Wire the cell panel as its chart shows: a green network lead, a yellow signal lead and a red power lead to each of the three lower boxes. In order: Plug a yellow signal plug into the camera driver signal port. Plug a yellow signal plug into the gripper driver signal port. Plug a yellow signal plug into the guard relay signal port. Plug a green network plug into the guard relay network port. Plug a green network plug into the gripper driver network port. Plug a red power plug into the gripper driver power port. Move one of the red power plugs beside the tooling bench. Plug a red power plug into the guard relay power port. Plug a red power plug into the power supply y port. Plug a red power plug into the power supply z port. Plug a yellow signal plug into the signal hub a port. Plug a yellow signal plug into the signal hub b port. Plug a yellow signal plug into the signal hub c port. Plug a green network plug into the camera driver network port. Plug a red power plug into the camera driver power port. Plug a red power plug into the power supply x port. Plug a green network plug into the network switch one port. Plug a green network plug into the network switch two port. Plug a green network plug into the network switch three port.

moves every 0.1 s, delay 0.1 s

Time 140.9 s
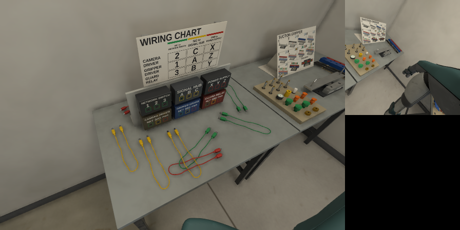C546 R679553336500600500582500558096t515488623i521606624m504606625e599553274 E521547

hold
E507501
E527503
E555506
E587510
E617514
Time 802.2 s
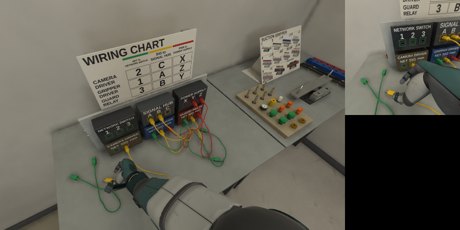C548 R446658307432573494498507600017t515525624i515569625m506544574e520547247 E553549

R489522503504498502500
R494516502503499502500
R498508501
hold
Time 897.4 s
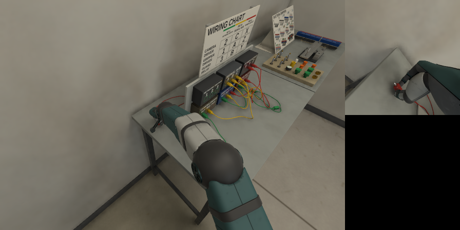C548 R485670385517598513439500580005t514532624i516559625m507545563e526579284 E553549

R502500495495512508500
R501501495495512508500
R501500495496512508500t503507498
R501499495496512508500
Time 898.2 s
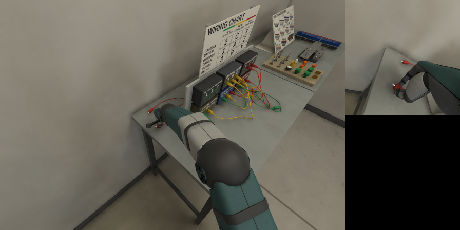C548 R485670381495600499471500596000t516535623i516556624m507545563e527576283 E553549

R503500496498512509500
R503500496498512509500
R503500496498512509500
R504499496499512509500
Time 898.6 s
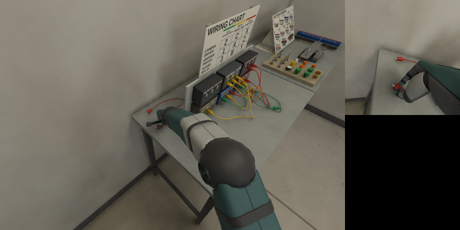C548 R486670379482598498488500599000t516535624i516556624m507545563e528573282 E553549

R504500496500512509500
R504500495500512510500
R504501495500511510500
R504501496501511510500
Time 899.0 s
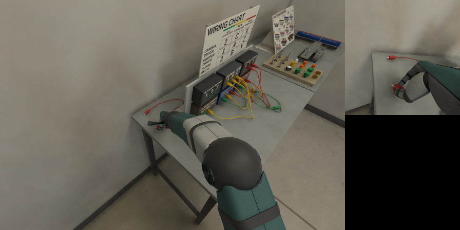C548 R487670377468595502505500600000t515535624i516556624m507545563e530571280 E553549

R504501496501511510500
R504501495502511511500
R504501495503510511500
R503501495503510511500
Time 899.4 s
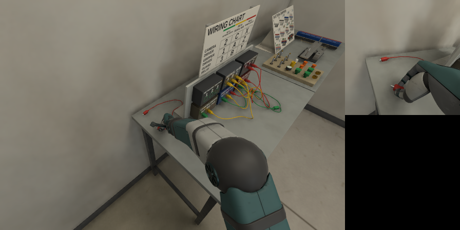C548 R488671376455589510521500598001t515535624i516556624m507545563e531568279 E553549

R503502495503509511500
R504502495503509511500
R504502496503508510500
R503501497503507509500
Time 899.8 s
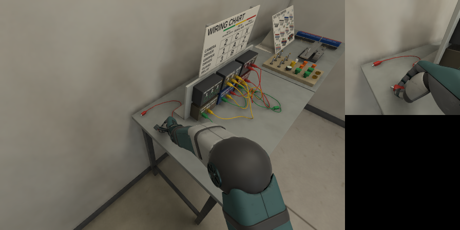C548 R489671375443580520534500594001t515535624i516556624m507545563e531567278 E553549

R502501498503505507500
R502501499503503505500
R501501499
R500500499500501501500
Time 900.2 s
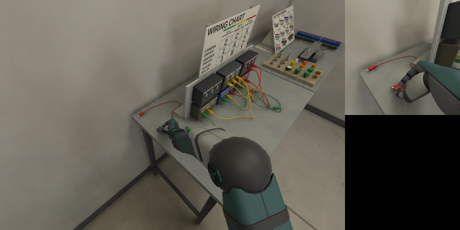C548 R489671374437573527539500592001t516535624i516556625m507545563e532567279 E553549

R500500500
hold
hold
hold
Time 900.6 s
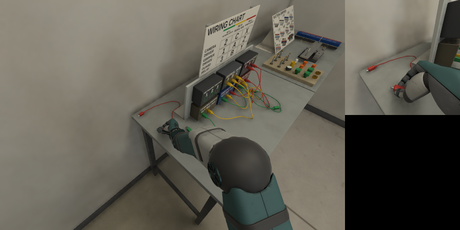C548 R489671374437573527540500592001t516534624i516556625m507545563e531567279 E553549

hold
hold
hold
hold
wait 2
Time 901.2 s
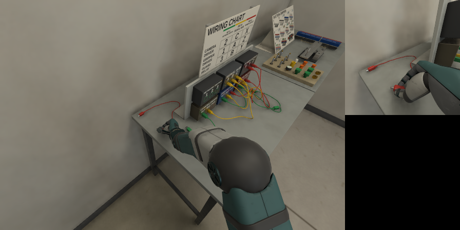C548 R489671374437573527540500592001t516534624i516556625m507545563e532567279 E553549

hold
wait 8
Rt501506498
hold
hold
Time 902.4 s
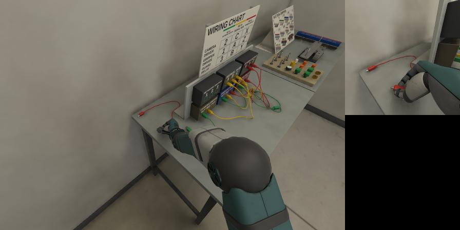C548 R489671374437573527540500592001t516534624i516557625m507545563e532567279 E553549

hold
hold
hold
hold
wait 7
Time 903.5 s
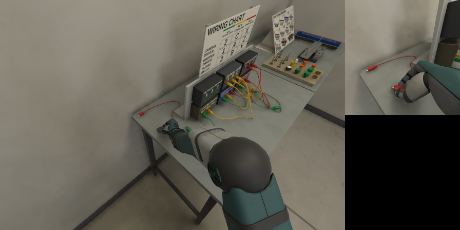C548 R489671374437573527540500592002t516534623i516557625m507545563e532567279 E553549

hold
hold
hold
hold
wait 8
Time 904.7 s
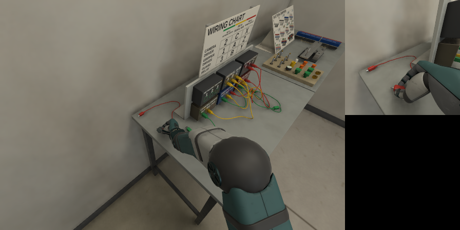C548 R489671374437573527540500592002t516534624i516557625m507545563e532567279 E553549

hold
hold
hold
hold
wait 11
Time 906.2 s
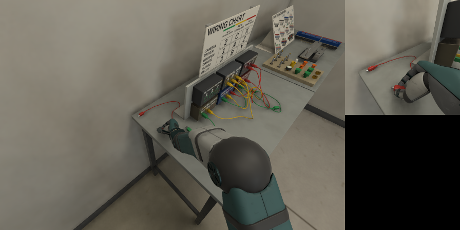C548 R489671374437573527540500592002t515534624i516558625m507545563e532567279 E553549

hold
hold
hold
hold
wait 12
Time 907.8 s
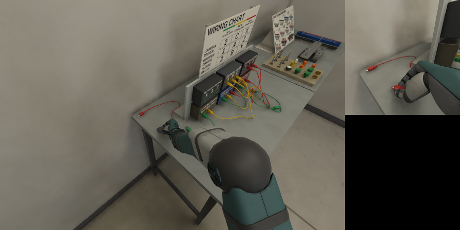C548 R489671374437573527540500592003t516534624i516558625m507545563e532567279 E553549

hold
hold
hold
hold
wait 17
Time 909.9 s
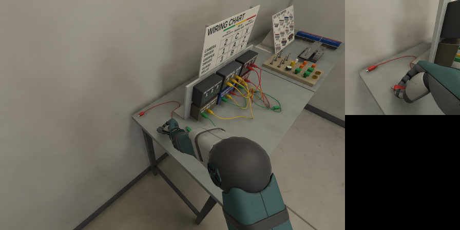C548 R489671374437573527540500592003t516534624i516558625m507545563e532567279 E553549

hold
hold
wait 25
Rt501506499i501494499
R500501499t501505499m500500501
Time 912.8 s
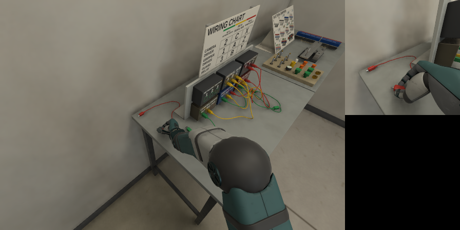C548 R489671374437573527540500592003t515533624i516558625m507545563e532567279 E553549

R500502499i501494499
R500502500i501495498m499500502
Rt501505499
R500501500m500500502
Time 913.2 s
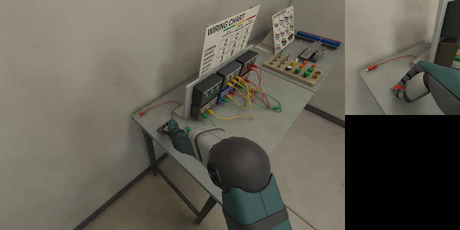C548 R489672374437573527540500592004t516533624i516559626m507544564e531568279 E553549

Rt501504499i500495499
R500501500
R500500500m500500501
hold
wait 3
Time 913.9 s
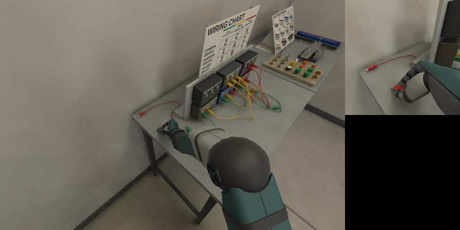C548 R489672374437573527540500592004t516533624i516558626m507544566e531568279 E553549

hold
Rt501513496i502487495m500500501
Rt503526489i505475488
Rt505537481i508464479m500500499
Rm500500498
Rm500500497
hold
Rm500501498
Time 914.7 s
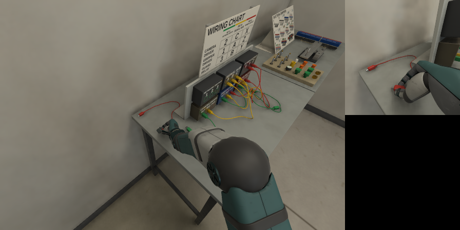C548 R489672374437573527540500592001t515535624i516557625m507544564e531568279 E553549

hold
R501499500
R501496502
R502491506
R503485510500501500500
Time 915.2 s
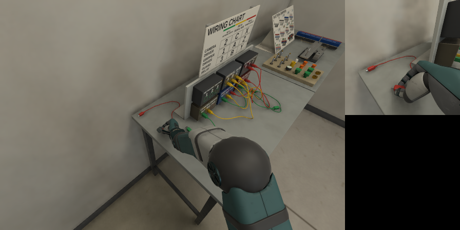C548 R489671375437573527540500592002t516535624i516557625m507545563e532568279 E553549

R505480512
R506475511500502500500
R508471510
R508469508500502500500
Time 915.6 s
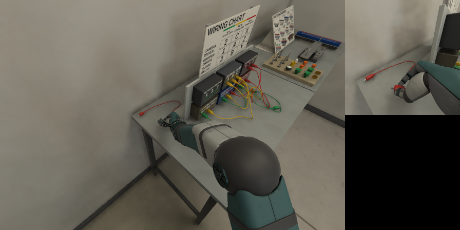C548 R491662379438573528542500591002t516535624i516557625m507545563e533565277 E553549

R507468507
R506468506501501500500
R506468505500501500500
R506466505500501500500
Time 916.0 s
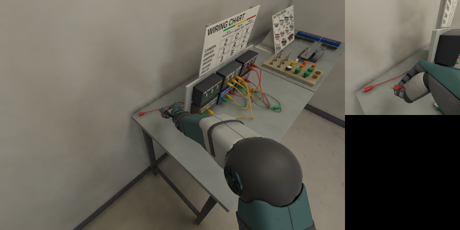C548 R494649382438573530543500590002t516535624i516557625m507545563e536560273 E553549

R507465503500501500500
R507466500500501500500
R509467497499501500500
R512469492499502500500
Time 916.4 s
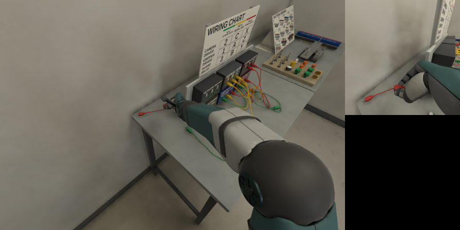C548 R497635383439573531545500589002t516535624i516557625m507545563e538554268 E553549

R516472487499502500500
R519475483498502499500
R520478482498502499500
R521480483498503499500
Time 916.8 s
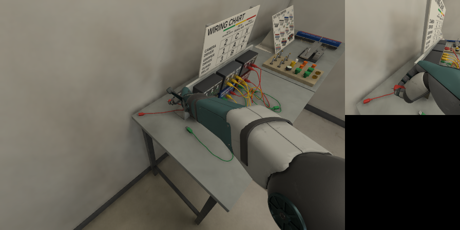C548 R504623378440574531548502588002t516535624i516557625m507545563e542547260 E553549

R522481482497503500500
R523482481497503500500
R524483481498503499500
R525484481498503499500
